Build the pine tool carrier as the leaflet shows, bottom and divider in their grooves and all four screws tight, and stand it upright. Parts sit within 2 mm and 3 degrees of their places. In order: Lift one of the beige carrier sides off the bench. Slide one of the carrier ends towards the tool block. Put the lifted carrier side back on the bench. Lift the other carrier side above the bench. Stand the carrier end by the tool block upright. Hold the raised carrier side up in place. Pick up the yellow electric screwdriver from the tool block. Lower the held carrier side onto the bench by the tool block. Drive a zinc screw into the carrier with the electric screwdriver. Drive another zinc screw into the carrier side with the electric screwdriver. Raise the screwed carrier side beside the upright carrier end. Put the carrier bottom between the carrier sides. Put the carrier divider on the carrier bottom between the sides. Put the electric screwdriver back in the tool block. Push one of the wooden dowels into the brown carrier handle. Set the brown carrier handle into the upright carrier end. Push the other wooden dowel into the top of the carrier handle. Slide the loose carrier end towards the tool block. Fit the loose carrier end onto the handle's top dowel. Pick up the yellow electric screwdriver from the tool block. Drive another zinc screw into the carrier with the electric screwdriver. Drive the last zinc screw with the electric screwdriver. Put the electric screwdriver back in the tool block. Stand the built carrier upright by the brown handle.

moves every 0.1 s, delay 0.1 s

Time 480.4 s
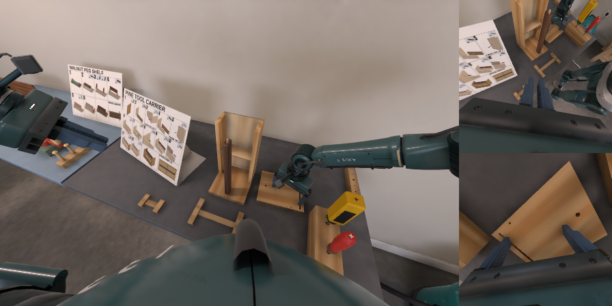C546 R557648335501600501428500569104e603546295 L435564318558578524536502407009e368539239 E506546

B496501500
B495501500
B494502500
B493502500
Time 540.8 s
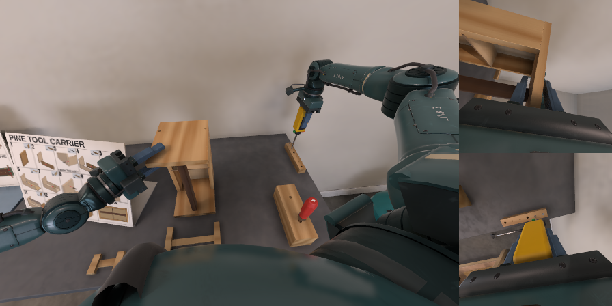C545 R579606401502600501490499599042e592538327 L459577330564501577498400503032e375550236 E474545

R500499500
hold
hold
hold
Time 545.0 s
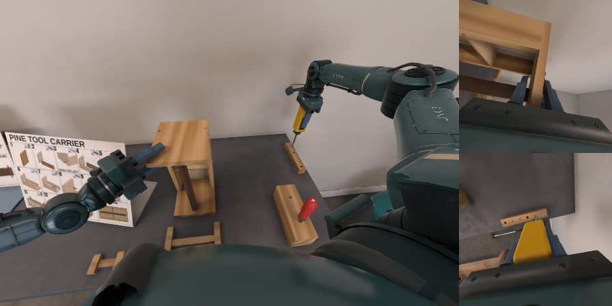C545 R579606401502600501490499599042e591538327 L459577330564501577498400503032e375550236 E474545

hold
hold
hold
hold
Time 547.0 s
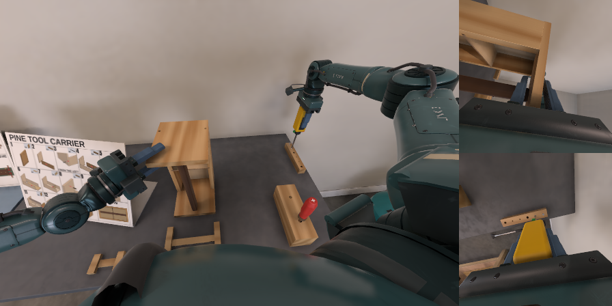C545 R579606401502600501490500599042e591538327 L459577330564501577498400503032e375550236 E474545

hold
hold
hold
hold
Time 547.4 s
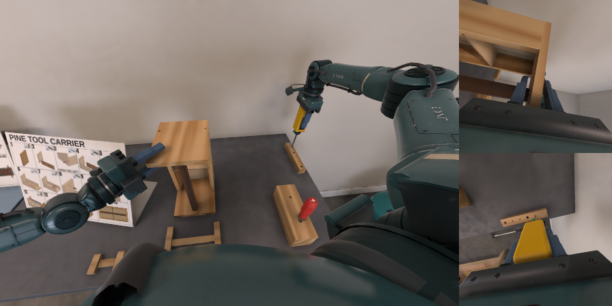C545 R579606401502600501490500599042e591538327 L459577330564501577498400503032e375550236 E474545

hold
hold
hold
hold
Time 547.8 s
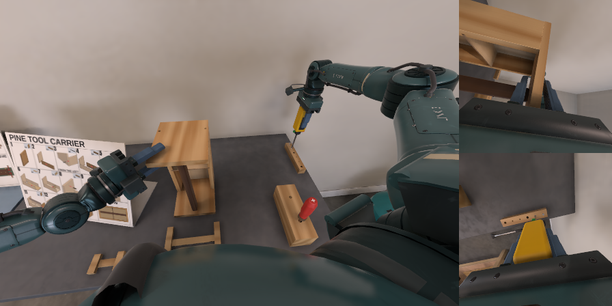C545 R579606401502600501490500599042e591538327 L459577330564501577498400503032e375550236 E474545

hold
hold
hold
hold
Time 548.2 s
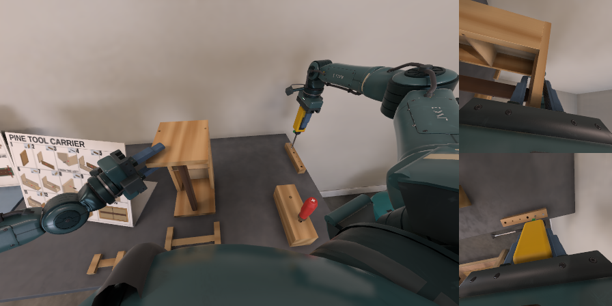C545 R579606401502600501490500599042e591538327 L459577330564501577498400503032e375550236 E474545

hold
hold
hold
hold
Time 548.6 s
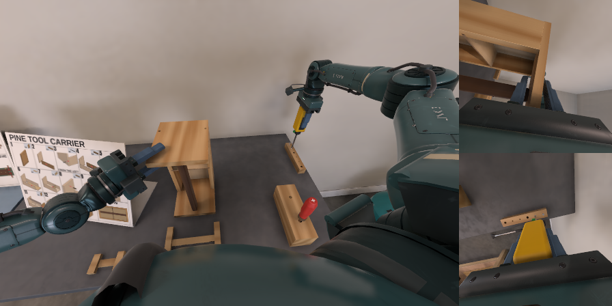C545 R579606401502600501490500599042e591538327 L459577330564501577498400503032e375550236 E474545

hold
hold
hold
hold
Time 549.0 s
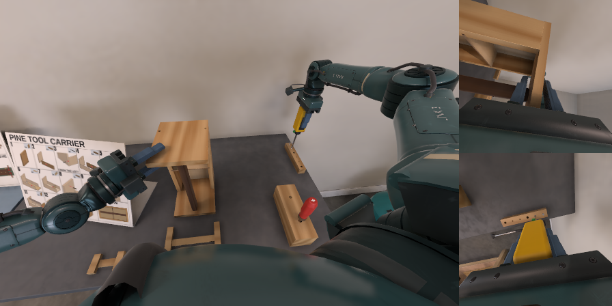C545 R579606401502600501490500599042e591538327 L459577330564501577498400503032e375550236 E474545

hold
hold
hold
hold
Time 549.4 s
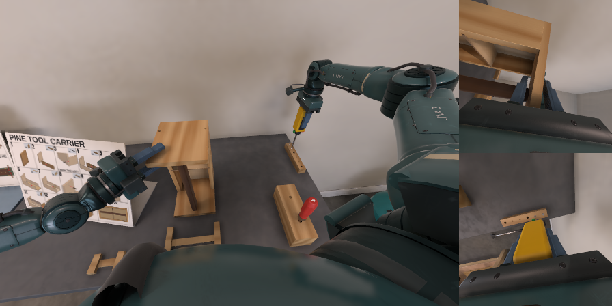C545 R579606401502600501490500599042e591538327 L459577330564501577498400503032e375550236 E474545

hold
R500501500500502500500
R500501500500504500500
R500500500500506500500
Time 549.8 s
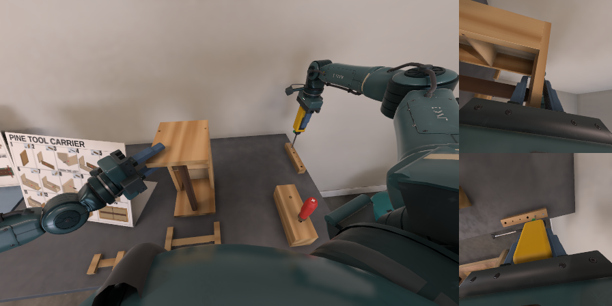C545 R579606401503600501492500600042e591538327 L459577330564501577498400503032e375550236 E474545

R500500500500507500500
R500500500500508500500
R500500500500507500500
R500500500500507500500
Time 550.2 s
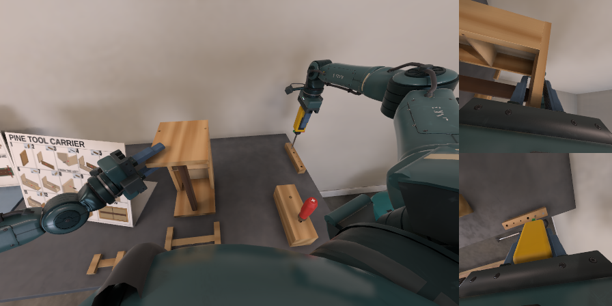C545 R579606401503600500503500600042e591538327 L459577330564501577498400503032e375550236 E474545

R500500500500507500500
R500500500500507500500
R500500500500507500500
R500500501500507500500
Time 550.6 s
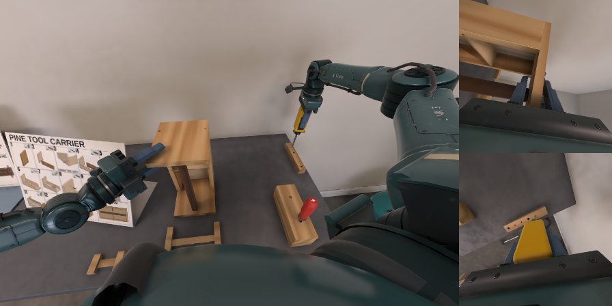C545 R579606401503600500514500599042e591538327 L459577330564501577498400503032e375550236 E474545

R500500501500507500500
R499500500500507500500
R499500500500507500500
R500500500500507500500
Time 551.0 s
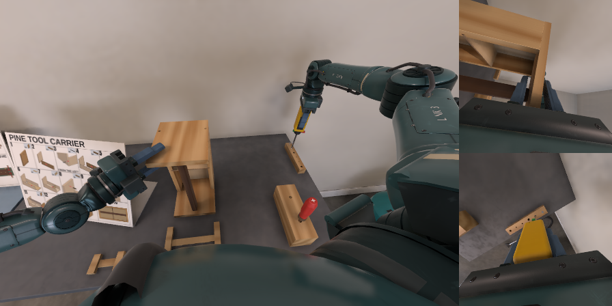C545 R579606401503600500524500597042e591538327 L459577330564501577498400503032e375550236 E474545

R501500500500507501500
R500500498501507500500
R500500500500507500500
R500500500500507500500
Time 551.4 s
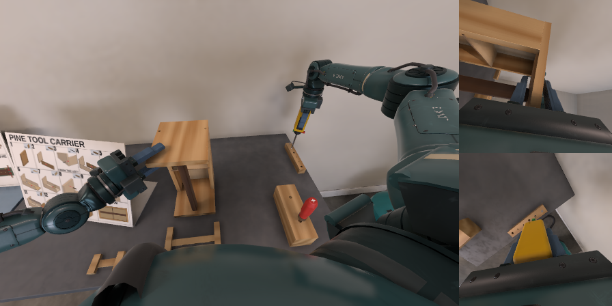C545 R580606401503600500534499594042e591538327 L459577330564501577498400503032e375550236 E474545

R499500500500507500500
R500500500500507500500
R500500500500507500500
R500500500500507500500
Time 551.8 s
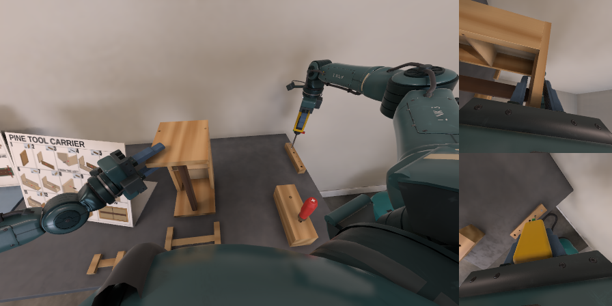C545 R579606401503600499544499590042e591538327 L459577330564501577498400503032e375550236 E474545

R500501500500507500500
R500500500500507500500
R500500500500507500500
R500500500500507500500
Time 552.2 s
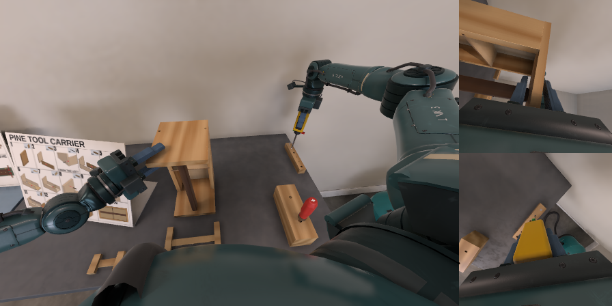C545 R580606401503600499553499585042e591538327 L459577330564501577498400503032e375550236 E474545

R500500500500507500500
R500500500500506500500
R500500500500507500500
R500500500500507500500
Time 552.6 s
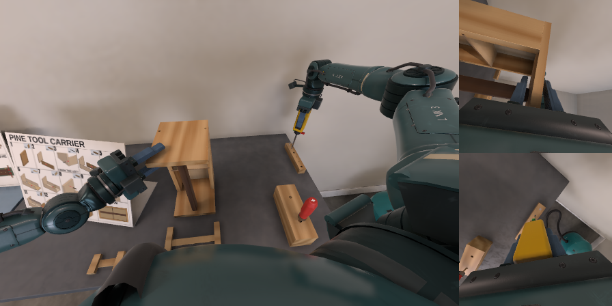C545 R580606401502600499561499579042e591538327 L459577330564501577498400503032e375550236 E474545

R500501500500507500500
R500500500500507500500
R500500500500507500500
R500500500500507500500
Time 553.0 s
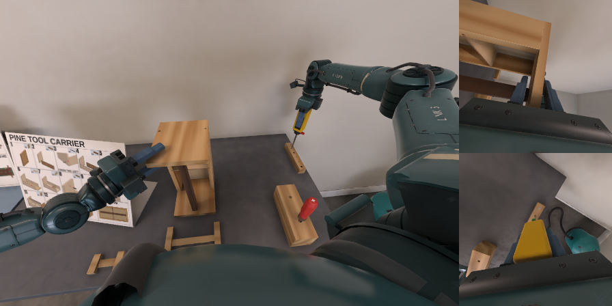C545 R580606401502600499569499572042e591538327 L459577330564501577498400503032e375550236 E474545

R500500500500507500500
R500500500500507500500
R500500501500507500500
R499501501500507500500
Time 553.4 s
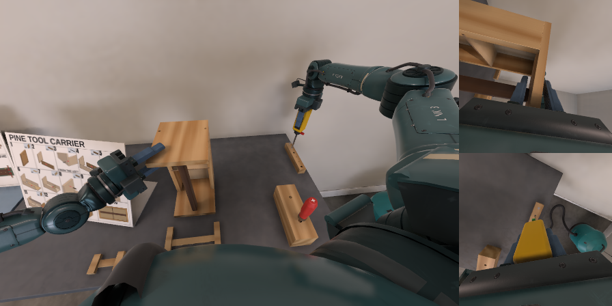C545 R580606401502600498577499564042e591538327 L459577330564501577498400503032e375550236 E474545

R499500500500507500500
R500500500500507500500
R502500500500507501500
R500500500500506500500
